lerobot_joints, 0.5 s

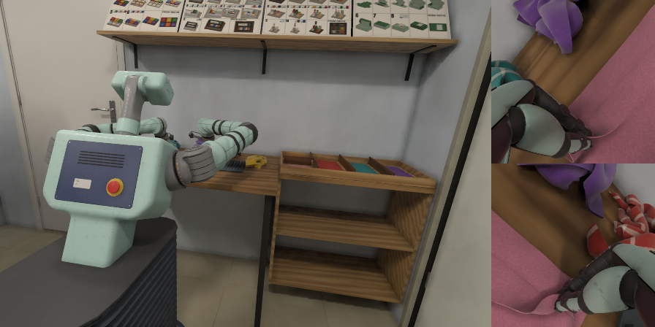R joints 120 54 -83 86 106 -90 90, 678 -104 816, -19 1 -98, 98 -3 -19, 0, tips 13 35 106, 18 42 105, 5 42 106. L joints 105 55 -62 100 96 -103 97, 647 100 815, -8 0 -100, -100 4 8, 0, tips 13 -33 105, 19 -38 104, 2 -38 105. Torso joints 54. Base. Camera -534 -474 1158, 95 13 -27, 15 -99 6
{"right_j1.pos": 120.2, "right_j2.pos": 53.8, "right_j3.pos": -82.7, "right_j4.pos": 85.7, "right_j5.pos": 106.4, "right_j6.pos": -90.0, "right_j7.pos": 89.6, "right_grip.pos": 0, "right_thumb_x.pos": 13.1, "right_thumb_y.pos": 34.8, "right_thumb_z.pos": 105.8, "right_index_x.pos": 17.8, "right_index_y.pos": 41.7, "right_index_z.pos": 105.4, "right_middle_x.pos": 4.9, "right_middle_y.pos": 42.3, "right_middle_z.pos": 106.1, "left_j1.pos": 104.9, "left_j2.pos": 55.3, "left_j3.pos": -61.7, "left_j4.pos": 100.3, "left_j5.pos": 95.7, "left_j6.pos": -103.1, "left_j7.pos": 97.4, "left_grip.pos": 0, "left_thumb_x.pos": 12.9, "left_thumb_y.pos": -33.1, "left_thumb_z.pos": 105.3, "left_index_x.pos": 18.6, "left_index_y.pos": -37.7, "left_index_z.pos": 104.0, "left_middle_x.pos": 2.4, "left_middle_y.pos": -38.4, "left_middle_z.pos": 105.5, "t1.pos": 53.5, "forward.pos": 0.0, "left.pos": 0.0, "turn_left.pos": 0.0}

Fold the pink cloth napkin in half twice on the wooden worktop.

{"right_j1.pos": 120.4, "right_j2.pos": 53.4, "right_j3.pos": -82.4, "right_j4.pos": 83.8, "right_j5.pos": 108.7, "right_j6.pos": -91.0, "right_j7.pos": 87.5, "right_grip.pos": 0, "right_thumb_x.pos": 15.2, "right_thumb_y.pos": 57.0, "right_thumb_z.pos": 97.1, "right_index_x.pos": 16.5, "right_index_y.pos": 29.0, "right_index_z.pos": 99.1, "right_middle_x.pos": 4.4, "right_middle_y.pos": 34.4, "right_middle_z.pos": 101.8, "left_j1.pos": 106.1, "left_j2.pos": 54.6, "left_j3.pos": -61.8, "left_j4.pos": 97.4, "left_j5.pos": 99.2, "left_j6.pos": -104.3, "left_j7.pos": 96.5, "left_grip.pos": 0, "left_thumb_x.pos": 15.0, "left_thumb_y.pos": -52.0, "left_thumb_z.pos": 97.9, "left_index_x.pos": 16.0, "left_index_y.pos": -28.6, "left_index_z.pos": 100.0, "left_middle_x.pos": 4.6, "left_middle_y.pos": -32.4, "left_middle_z.pos": 102.3, "t1.pos": 53.5, "forward.pos": 0.0, "left.pos": 0.0, "turn_left.pos": 0.0}
